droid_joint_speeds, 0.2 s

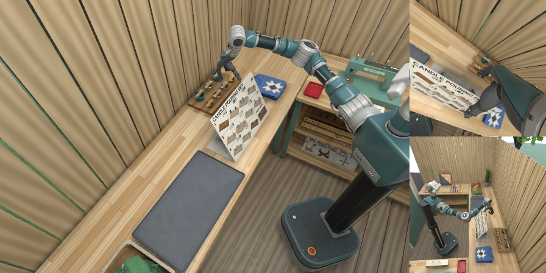R joints -34 98 53 73 82 -97 36, 427 -592 361, -24 29 -93, 60 -70 -38, 96, tips 15 -10 124, 24 102 125, 6 104 126, -10 40 66, -21 40 59. Torso joints 696. Base. Camera 756 341 1187, -11 -60 -79, -96 27 -6

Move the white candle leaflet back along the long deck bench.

[-0.30, 0.01, 0.42, -0.06, -0.07, -0.11, -0.04, 0.00, 0.000, 0.000, 0.000, 0.001, 0.017, -0.005, 0.000, 0.000, 0.000, 0.000, 0.000, 0.000, 0.000, 0.000, 0.000, -0.001, 0.000, 0.000, 0.00]
